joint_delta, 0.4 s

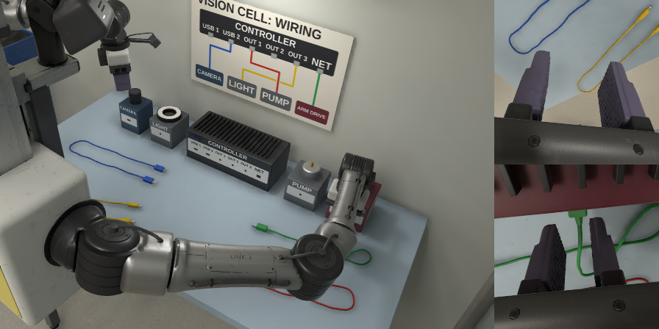R joints 73 51 -70 68 77 -89 5, 623 -449 77, 5 1 -100, 17 -99 0, 25. L joints 117 44 -97 111 111 -91 27, 466 183 308, 5 -4 -100, -63 -78 0, 46. Torso joints 317. Base. Camera -266 -672 968, 65 39 -65, 57 -82 8

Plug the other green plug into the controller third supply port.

R492531503599514488399507 B500500500
